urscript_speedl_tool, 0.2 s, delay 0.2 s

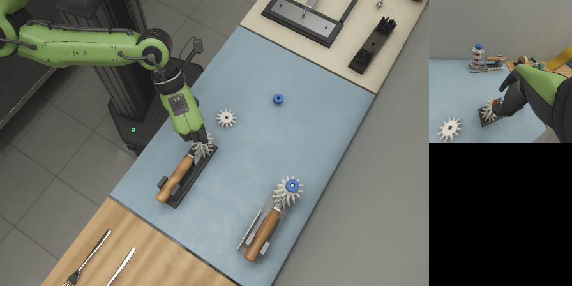R -41 767 333, 21 98 4, 27 -2 -96, 23, tips 15 20 125, 15 74 126, 6 43 74, -10 40 66. Base. Camera 916, -1 93 36, 100 1 0

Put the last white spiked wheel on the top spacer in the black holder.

speedl(in_tool([0.114, -0.103, 0.136, 0.20, -0.14, -0.78]), a=5)
rq_move(156)
set_thumb([0.000, 0.000, 0.000])
set_index([0.000, 0.000, 0.000])
set_middle([0.000, 0.000, 0.000])
set_ring([0.000, 0.000, 0.000])
set_base([0.000, 0.000, 0.00])
